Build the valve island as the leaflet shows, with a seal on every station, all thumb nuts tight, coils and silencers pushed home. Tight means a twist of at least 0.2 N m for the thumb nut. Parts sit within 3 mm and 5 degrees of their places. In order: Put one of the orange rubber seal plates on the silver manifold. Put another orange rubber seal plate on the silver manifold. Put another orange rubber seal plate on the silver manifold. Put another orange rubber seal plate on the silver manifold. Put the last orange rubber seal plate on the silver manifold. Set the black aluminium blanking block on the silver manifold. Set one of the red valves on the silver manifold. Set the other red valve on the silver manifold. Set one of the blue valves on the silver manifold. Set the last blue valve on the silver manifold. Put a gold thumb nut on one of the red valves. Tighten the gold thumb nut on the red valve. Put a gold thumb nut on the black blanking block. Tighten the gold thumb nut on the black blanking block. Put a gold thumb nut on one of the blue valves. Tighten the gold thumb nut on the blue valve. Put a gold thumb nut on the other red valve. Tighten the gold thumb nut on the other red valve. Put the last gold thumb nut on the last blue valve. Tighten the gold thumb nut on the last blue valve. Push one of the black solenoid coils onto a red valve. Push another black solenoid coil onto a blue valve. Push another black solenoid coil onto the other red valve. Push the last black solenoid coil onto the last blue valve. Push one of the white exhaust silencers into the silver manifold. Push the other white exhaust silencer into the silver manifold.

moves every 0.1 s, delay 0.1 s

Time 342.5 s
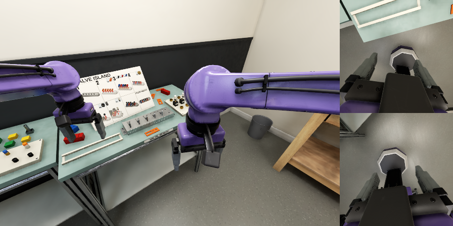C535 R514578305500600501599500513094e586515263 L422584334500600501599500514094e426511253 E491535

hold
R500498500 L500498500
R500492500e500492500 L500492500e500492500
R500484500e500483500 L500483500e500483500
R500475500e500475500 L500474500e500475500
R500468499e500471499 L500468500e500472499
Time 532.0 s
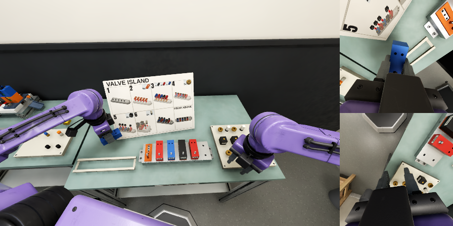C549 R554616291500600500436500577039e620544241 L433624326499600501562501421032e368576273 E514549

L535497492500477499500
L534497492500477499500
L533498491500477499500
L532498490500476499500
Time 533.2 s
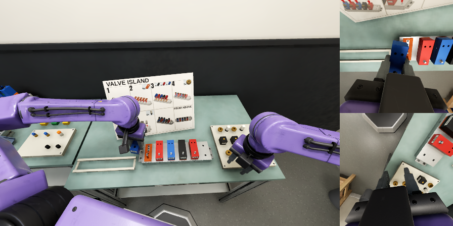C549 R554616291500600500436500577039e620543241 L463624316499600500599501488032e384553297 E514549

L522505496501486499500
L518507497500491499500
L513508498500495500500
L509507499500497500500
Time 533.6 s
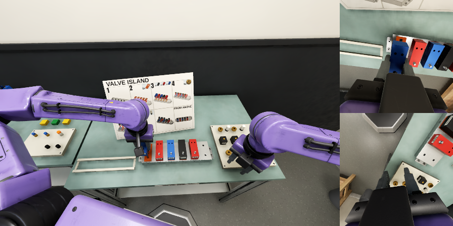C549 R554615291500600500436500577039e620543241 L469626315500600500600500500032e389551301 E514549

L505504500
L503502500
hold
hold
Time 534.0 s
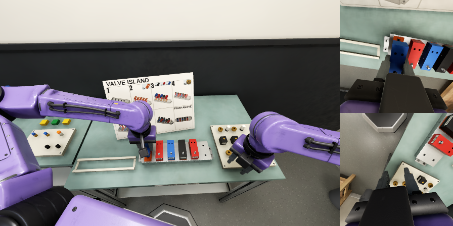C549 R554615291499600500436500577039e620543241 L471627315499600501600501502032e392550303 E514549

hold
L500501500500499500500
L499502499
L499504499
L500506499
L500507500
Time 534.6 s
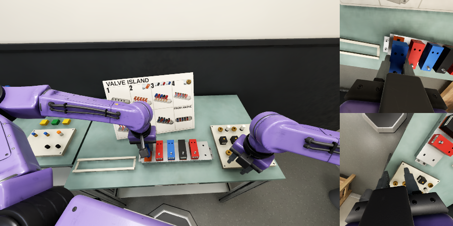C549 R554615291499600500436500577039e620543241 L471628314499600500600501503032e392550303 E514549

L500507500
hold
hold
hold
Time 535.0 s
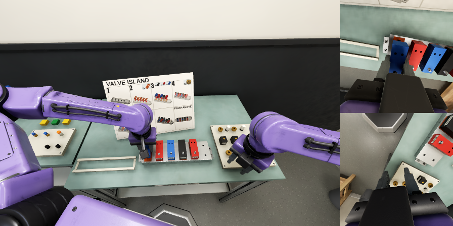C549 R554615291499600500436500577039e620543241 L471630314499600500600501503032e392551304 E514549

hold
L500503499
L500507499
L500510500
L500512500
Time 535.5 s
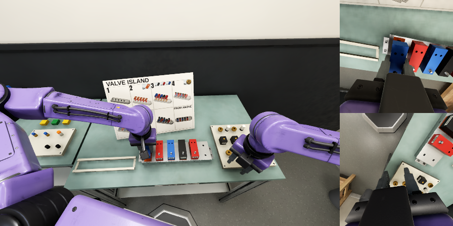C549 R554615291499600500436500577039e620543241 L471632314499600501600501503032e392551304 E514549

L500513500
L500512500
L500511499
L500509499e500507502
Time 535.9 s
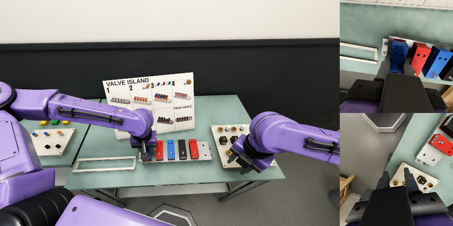C549 R554615291499600500436500577039e620543241 L471636314499600500600501503032e393552305 E514549

L500507499
L500505499
hold
hold
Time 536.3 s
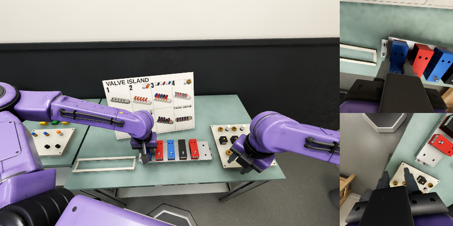C549 R554615291499600500436500577039e620543241 L471638314499600501600501503032e394554306 E514549

hold
L500500500500500500515
L500500499500500500507
L500500500
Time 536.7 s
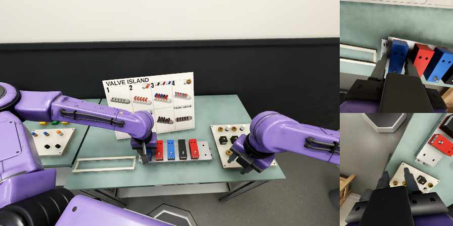C549 R554615291499600500436500577039e620543241 L471638314499600501600500503042e394554306 E514549

hold
hold
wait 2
L499492500
L499484500
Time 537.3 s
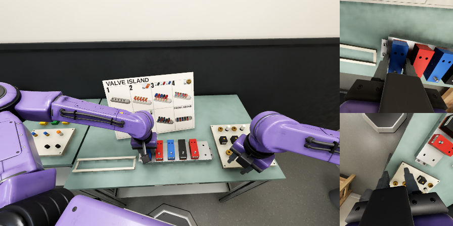C549 R554615291499600500436500577039e620543241 L471638314499600501600501503039e394554306 E514549

L499474500
L498468500500500500508
L493469502500503500500
L484474505500506500514e480502482
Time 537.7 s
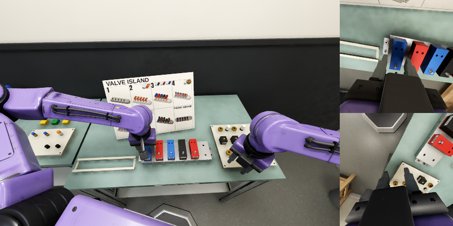C549 R554615291499600500436500577039e620543241 L470630315500600501600500503047e392551304 E514549

L467480510500510500500
L450484514500512500511
L437487516499513500500
L430488514499513501507
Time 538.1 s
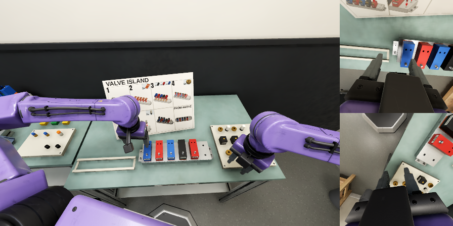C549 R554615291499600500436500577039e620543241 L459623318500600501600500493068e382554295 E514549

L431489510500515501500
L435490506500516501506
L439492504500518501500
L440492503500518502506
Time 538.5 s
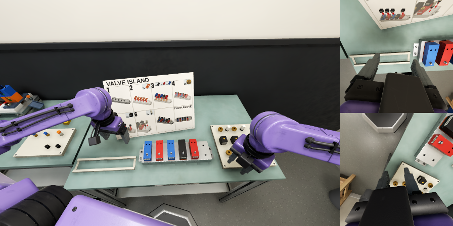C549 R554615291499600500436500577039e620543241 L436619322501600501596499474081e368576273 E514549

L440493502500518502500
L441493500500518502504
L445494499500517501500
L451495499499515501500
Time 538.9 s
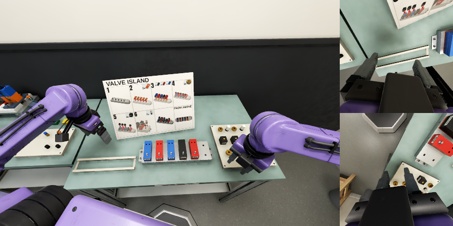C549 R554615291499600500436500577039e620543241 L417617322501600501589500455091e367589260 E514549

L462496499499512501500
L472497500499508502500e499502487
L483499500500505502500
hold
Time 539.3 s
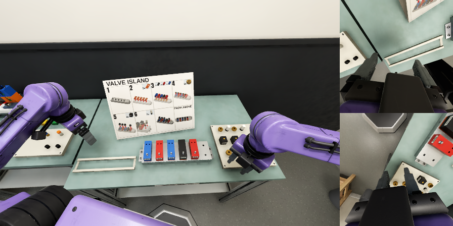C549 R554615291499600500436500577039e620543241 L407616322501600501584500445091e368592255 E514549

hold
hold
hold
R501501502500496500500
R502502505500492500500
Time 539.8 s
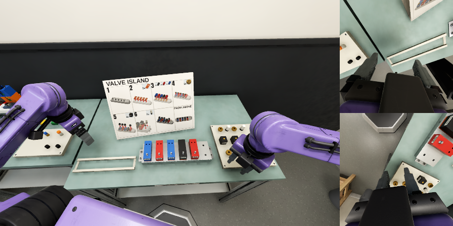C549 R554615291499600500436500576039e620543241 L406616322500600501583501444091e368592254 E514549

R504503510500486500500
R505504513500482500500
R506506516500479500500
R506507516500477500500
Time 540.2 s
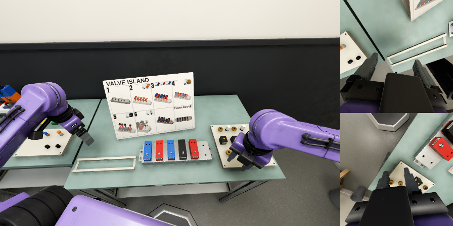C549 R555616295500600500423500564039e620545243 L406616322500600501583501444091e368592254 E514549

R507508516500477500500
R506508516500477500500
R506509515500477500500
R506510514500477500500e502514507
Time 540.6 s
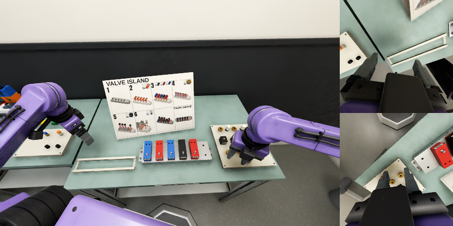C549 R558619300500600499409500542039e620548246 L406616322500600501583501444091e368592255 E514549

R506510514500477500500
R506510514501477501500
R506511514501476501500
R505512513501476500500
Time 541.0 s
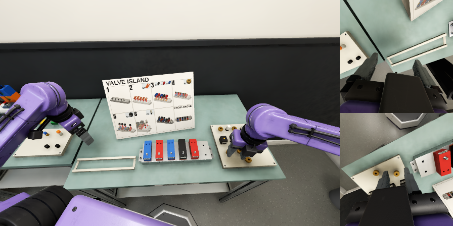C549 R560622304499600499401499517039e621551248 L406615322500600501583501444091e367592255 E514549

R505513512500477500500
R505514513500477500500
R505514513500477500500
R505514513500477500500
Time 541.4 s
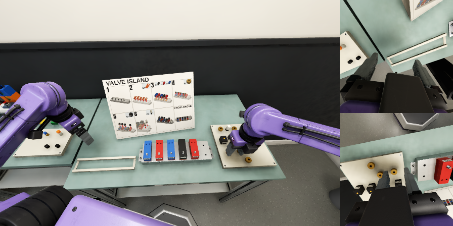C549 R562626308500600499400499490039e620554251 L406615322500600501583501444091e367592255 E514549

R505514512500477500500
R505514511500477500500
R504516511501477500500
R504517511501477500500e500515506
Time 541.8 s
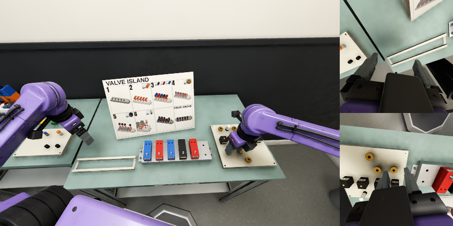C549 R563631312500600499406499465039e620558254 L406615322500600501583501444091e367592255 E514549

R504517509501479500500
R504515507500481500500
R503512505500486500500
R502509504500490500500
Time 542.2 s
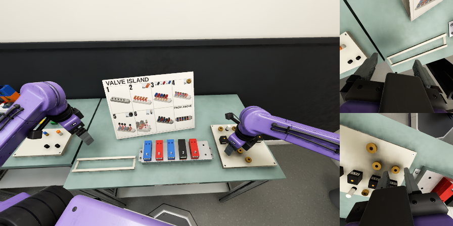C549 R565636314500600499416499445039e620561255 L406615322500600501583501444091e367591255 E514549

R501505502500494500500
hold
hold
hold
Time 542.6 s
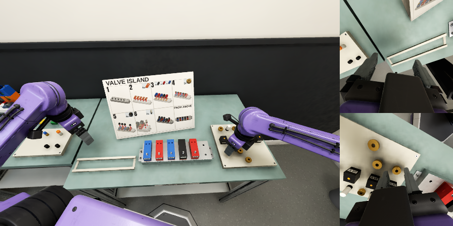C549 R565637315500600499419499441039e620562256 L406615322500600501583501444091e367591255 E514549

hold
hold
hold
R501500499
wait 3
R500503500500500500497
R499506501500500500495
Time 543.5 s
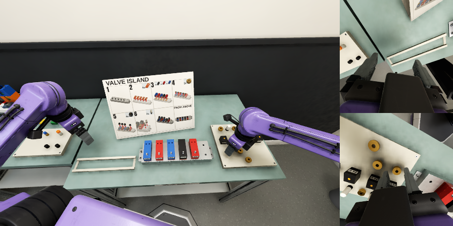C549 R565637315500600499419499441038e620562255 L406615322500600501583501444091e367591255 E514549

R499511501
R499514501
R500514501
R500512500
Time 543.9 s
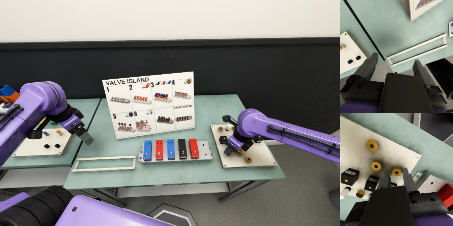C549 R565640315500600499419499441034e619563256 L406615322500600501583501444091e367591255 E514549

R500509500
R500506500
hold
hold
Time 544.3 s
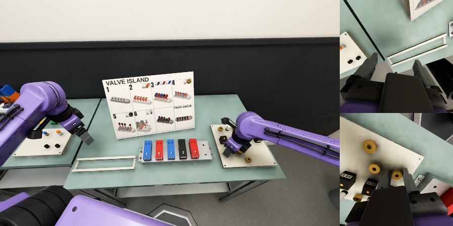C549 R565643315500600499419499441034e619565257 L406615322500600501583501444091e367591255 E514549

hold
hold
R500500500500500500492
hold
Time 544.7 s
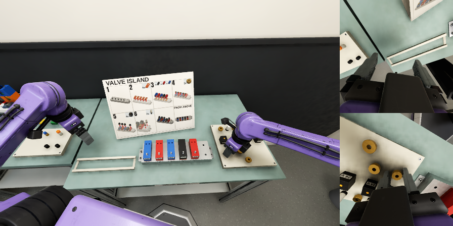C549 R565643315500600499419499441026e619565257 L406615322500600501583501444091e367591255 E514549

R500500500500500500492
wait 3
R500500499500500500492
hold
hold
R500500500
hold
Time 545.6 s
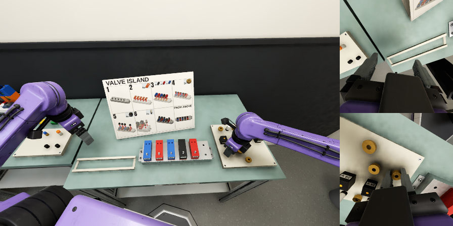C549 R565644315500600499419499441024e619565257 L406615322500600501583501444091e367591255 E514549

hold
R500495500
R500489500
R500480499
R499473499500499500500e502492495
R492469499500495500500
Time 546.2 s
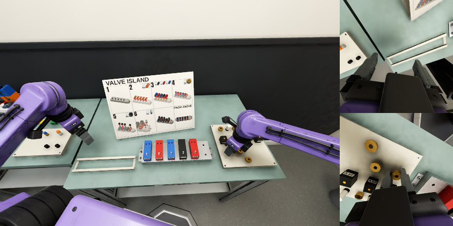C549 R565638315500600499419500441024e620563256 L406615322500600501583501444091e367591255 E514549

R484469498500491500500
R469470496500487500500
R456473494500484500500
R447480492500483500500
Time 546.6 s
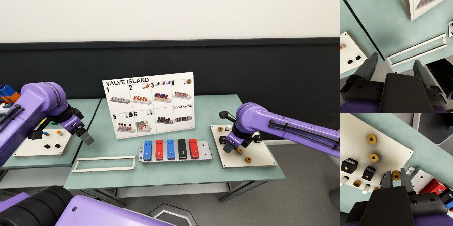C549 R557629314500600499427500432024e617559259 L406615322500600501583501444091e367592255 E514549

R443488492500483500500e475491531
R441494493500483501500
R441498494500483501500
R447500495500483501500
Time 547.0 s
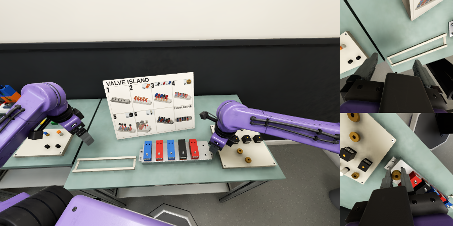C549 R541626312501600499440500420024e611556266 L406615322500600501583501444091e368592255 E514549

R454502495500485501500
R466504497500488501500
R477506499500492500500
R487507500500495500500
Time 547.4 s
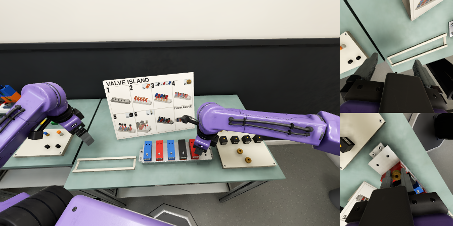C549 R527628311501600499454499411024e600556276 L406616322500600501583501444091e368592255 E514549

R493506500
R497504500
hold
hold
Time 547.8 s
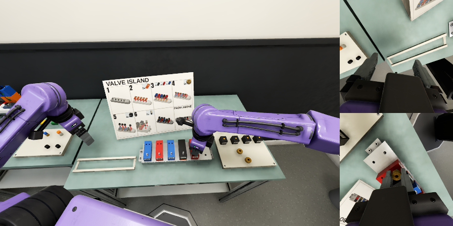C549 R525629311501600499456499410024e599556278 L406616322500600501583501444091e368592255 E514549

hold
R500500499
R499501499e501505501
R499502499
R499504500
R500505500
